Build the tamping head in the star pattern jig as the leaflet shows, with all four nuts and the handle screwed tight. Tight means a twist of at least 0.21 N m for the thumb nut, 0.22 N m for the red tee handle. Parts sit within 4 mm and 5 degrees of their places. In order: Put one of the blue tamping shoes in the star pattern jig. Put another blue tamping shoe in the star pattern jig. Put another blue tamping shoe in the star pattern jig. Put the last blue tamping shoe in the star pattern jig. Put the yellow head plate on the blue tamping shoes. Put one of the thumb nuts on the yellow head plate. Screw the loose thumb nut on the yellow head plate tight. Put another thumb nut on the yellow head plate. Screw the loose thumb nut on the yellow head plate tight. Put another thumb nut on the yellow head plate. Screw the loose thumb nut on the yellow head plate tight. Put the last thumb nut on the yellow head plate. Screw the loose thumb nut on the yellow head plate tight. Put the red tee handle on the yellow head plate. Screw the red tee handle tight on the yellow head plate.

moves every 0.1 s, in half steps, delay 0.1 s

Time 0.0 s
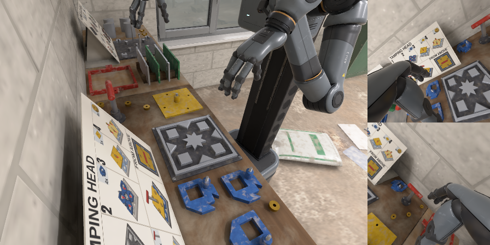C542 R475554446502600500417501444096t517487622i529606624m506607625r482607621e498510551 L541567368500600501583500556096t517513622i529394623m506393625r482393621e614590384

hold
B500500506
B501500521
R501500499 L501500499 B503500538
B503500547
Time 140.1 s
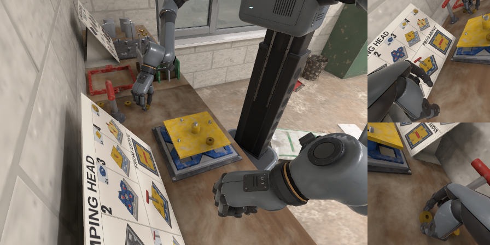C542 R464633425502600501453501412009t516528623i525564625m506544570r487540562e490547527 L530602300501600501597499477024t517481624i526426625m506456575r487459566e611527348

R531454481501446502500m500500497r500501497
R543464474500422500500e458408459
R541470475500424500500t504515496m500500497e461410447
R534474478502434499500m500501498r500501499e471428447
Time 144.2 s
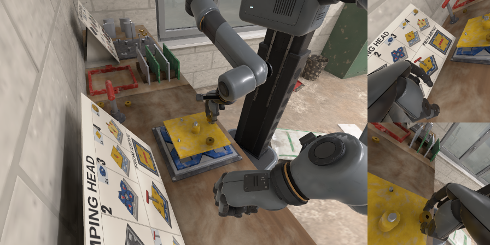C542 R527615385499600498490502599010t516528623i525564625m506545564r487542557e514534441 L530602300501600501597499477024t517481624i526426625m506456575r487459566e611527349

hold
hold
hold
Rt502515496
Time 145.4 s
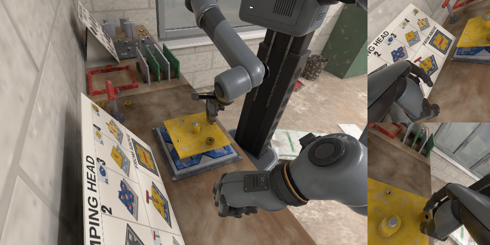C542 R527615385499600498500502600010t517528623i525564624m506545564r486543556e515531440 L530602300501600501597499477024t517481624i526426625m506456575r487459566e611527348

R500498500500590500500
R500498500500600500500
R500500500499602498500
R497498500499602498500e430502566
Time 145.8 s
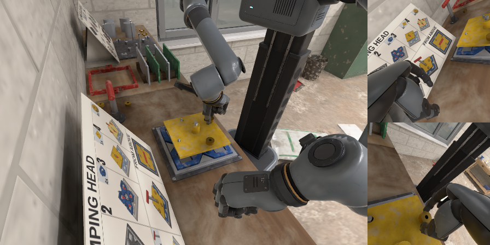C542 R526616385498600500557502582010t517527623i525563624m506545564r486543556e508533445 L530602300501600501597499477024t517481624i526426625m506456575r487459566e611527349

R497498500499602498500
R498500501500600500500e432490579
R498498501498602501500
R497498502497600500500e448472577
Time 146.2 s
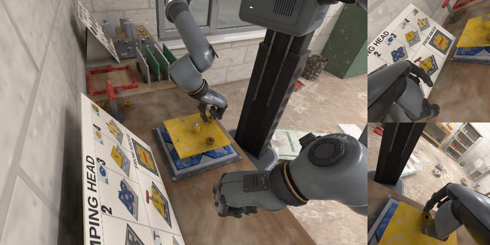C542 R526616386498600502600502508010t516527623i525563624m506545564r486543556e493533460 L530602300501600501597499477024t517481624i526426625m506456575r487459566e611527348

R496500501497596500500
R497500502497582500500e474448538
R497500502497564500500
R497500502500552500500e490460510
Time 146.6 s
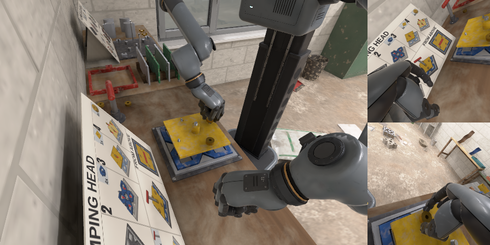C542 R526616387499600502581502441010t516528623i525563624m506545564r486543556e485524473 L530602300501600501597499477024t517481624i526426625m506456575r487459566e610527349

R500500503500546500500e490496523
R501500504497548500500e488548550
R501500504497558500500
R501500504498566501500
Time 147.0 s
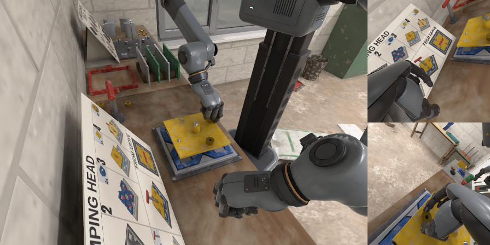C542 R526616387500600503553502415010t516528623i525563624m506545564r486543556e482524478 L530602300501600501597500477024t517481624i526426625m506456575r487459566e611527348

R501500504500572503500
R501500504498586501500
R501500504498598501500
R501500504498602501500e547582486
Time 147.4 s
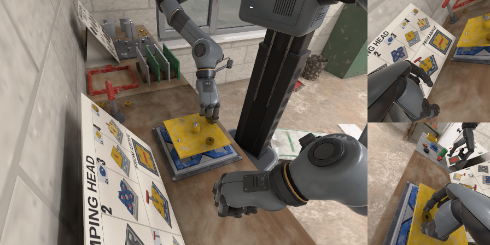C542 R527616387502600502498502400010t516528623i525564624m506545564r486543556e485545489 L530602300501600501597499477024t517481624i526426625m506456575r487459566e611527349

R501500504500602503500
R502500503501602502500e561562449
R502500503501602502500
R505500503502602503500
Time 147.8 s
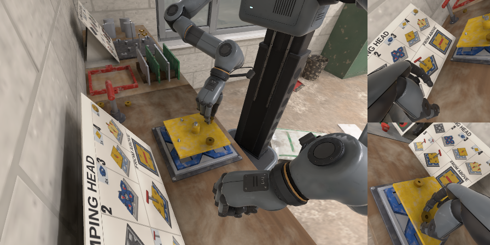C542 R527616387503600500429502430010t516528623i525564624m506545564r486543556e497561483 L530602300501600501597499477024t517481624i526426625m506456575r487459566e611527349

R505500503502588503500e574538442
R504500502501556502500
R502500503501530502500
R502498503503520500500
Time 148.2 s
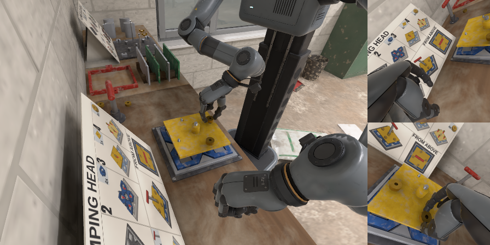C542 R528616386502600499402502482010t516528623i525564625m506545564r486543556e511569473 L530602300501600501597499477024t517481624i526426625m506456575r487459566e611527349

R502500503503518500500
R501500502501518502500
R501500502500518500500
R508498497499516498500e502490480
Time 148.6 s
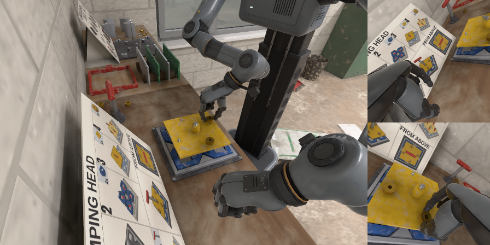C542 R528616386502600499400502498010t517528623i525564625m506545564r486543556e515571470 L530602300501600501597499477024t517481624i526426625m506456575r487459566e611527349

R512498493499516498500e449426451
R501500502500520500500e427392443
R495500507503522500500e463434463
R498498504503516500500e494482487
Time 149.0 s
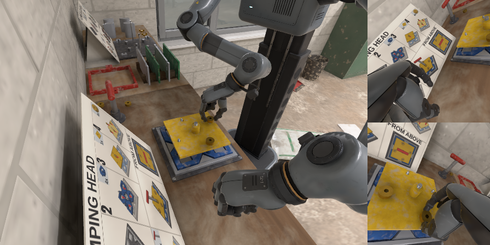C542 R528616386501600498401502512009t516530623i525565625m506545564r486543556e508559462 L530602300501600501597499477024t517481624i526426625m506456575r487459566e610527349

R500498503502506499500
hold
hold
Rt504516496
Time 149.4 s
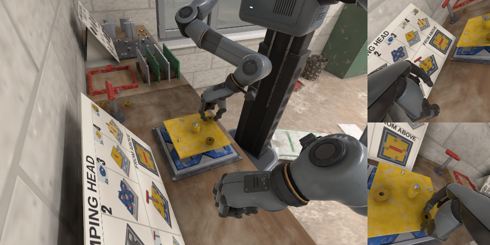C542 R528616386501600499402502521010t517528623i525564625m506545564r486543556e507556460 L530602300501600501597499477024t517481624i526426625m506456575r487459566e611527349

R501500502500494500500t501508499i499492498
R500500503500482500500t499500500i500500501
R498500501500446500500t500499500i500501500
R496500501500410500500t500498499i500501499e436454538
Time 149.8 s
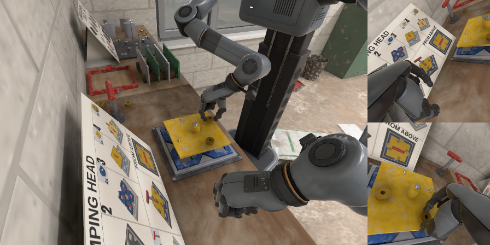C542 R528616386501600499401502515011t517527624i525565625m506545564r486543556e506556461 L530602300501600501597499477024t517481624i526426625m506456575r487459566e611527349

R496500501500394500500t500498500i500501499
R497500500500392500500t500497500i500502500e434436555
R499498498499390498500i500502500
R500498497500390497500t500499500i500502500m500500501r500500501e449432555
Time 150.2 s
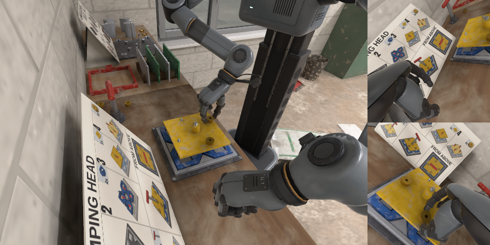C542 R527616387501600500417501444015t517524623i525567625m506545564r486543556e492544470 L530602300501600501597499477024t517481624i526426625m506456575r487459566e611527349

R499500496499392498500m500499505r500498504
R498498497499390498500i500501500r500499505e471430531
R500500497500390497500t500499500m500499505r500499505
R502498496500392497500m500500505r500499505e499396463
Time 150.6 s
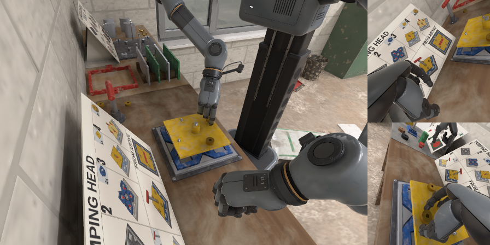C542 R527616388500600502486502401017t517523623i526569625m506544568r487541559e483530479 L530602300501600501597499477024t517481624i526426625m506456575r487459566e610527349

R503498495498394497500m500500505r500499505
R502496493498400497500
R498494491499400498500m500500502r500500502e601392364
R495492491498396501500m500500501r500500501e596454389
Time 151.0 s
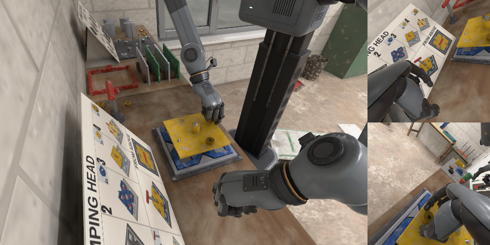C542 R527617388500600502561501421017t517523623i526570625m506544573r487540565e489505463 L530602300501600501597499477024t517481624i526426625m506456575r487459566e611527348

R499494498501392502500m500500501r500500501e559518430
R501496502503390500500e532558457
R501500504503390500500e525580467
R501502502503392500500e532586470
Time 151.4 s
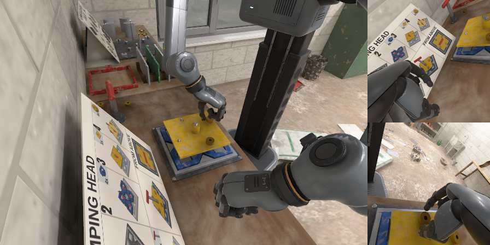C542 R526615386499600500600501491018t517522623i526570625m506544574r487540566e503505446 L530602300501600501597499477024t517481624i526426625m506456575r487459566e611527349

R503500500502392503500e542586469 Le498496501
R504498499501390502500e552576469
R502500503501392502500e559562471
R503504508501392502500e557546475
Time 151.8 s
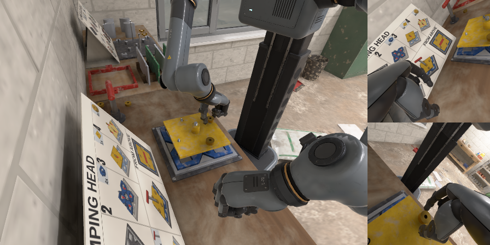C542 R526615385499600499574502567018t517522623i526570625m506544574r487540566e511522440 L530601300501600501597500477024t517481624i526426625m506456575r487459566e611526348

R501500504501392502500e544522481
R501500502501394502500e526504487
R503500500500430503500
R502498499500472503500
